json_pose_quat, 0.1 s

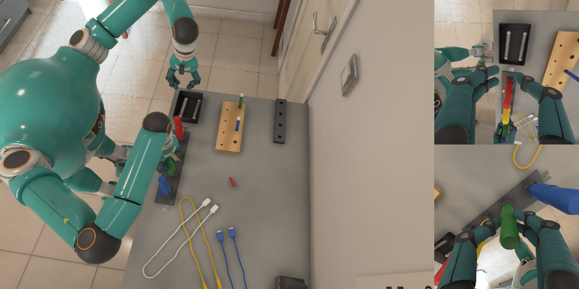R 440 -90 114, 0 0 -100, -56 -83 0, 15, tips 0 -15 145, 12 18 146, -12 16 146. L 435 174 195, -13 0 -99, 99 0 -13, 25, tips 0 22 145, 12 -20 146, -12 -21 146. Base. Camera 639 -433 948, -6 46 -89, 99 15 2
{"right": {"position": [0.440, -0.090, 0.114], "rotation": [0.002, -0.956, 0.294, 0.001], "gripper": 0.015, "thumb": [0.000, -0.015, 0.145], "index": [0.012, 0.018, 0.146], "middle": [-0.012, 0.016, 0.146]}, "left": {"position": [0.435, 0.174, 0.195], "rotation": [0.045, -0.704, -0.707, 0.045], "gripper": 0.025, "thumb": [0.000, 0.022, 0.145], "index": [0.012, -0.020, 0.146], "middle": [-0.012, -0.021, 0.146]}, "base": [0.000, 0.000, 0.000]}

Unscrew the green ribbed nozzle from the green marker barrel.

{"right": {"rotation": [0.002, -0.948, 0.319, 0.001], "gripper": 0.000, "thumb": [0.000, -0.008, 0.141], "index": [0.012, 0.012, 0.144], "middle": [-0.012, 0.011, 0.144]}, "left": {"rotation": [0.045, -0.704, -0.707, 0.046], "gripper": 0.024, "thumb": [0.000, 0.021, 0.145]}}
